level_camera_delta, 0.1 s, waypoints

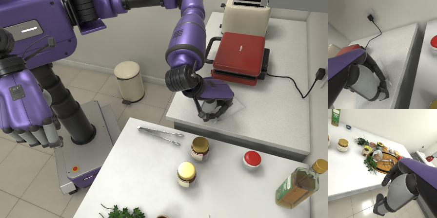R -410 624 413, 0 100 0, 42 0 -91, 18, tips 29 51 196, 29 113 198, 11 76 130, -18 70 116, -37 68 105. L 172 825 611, 2 100 2, -88 3 -47, 0, tips 29 -68 195, 32 -92 197, 12 -76 115, -17 -71 103, -38 -71 93. Camera 1754, -6 78 63, 100 7 0

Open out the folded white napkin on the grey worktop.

R501500500500500500501t500500500i500500500m500500500r500501500l501500500 L527475505500508502500t501494498i501506497m500498495r500498496l500499496
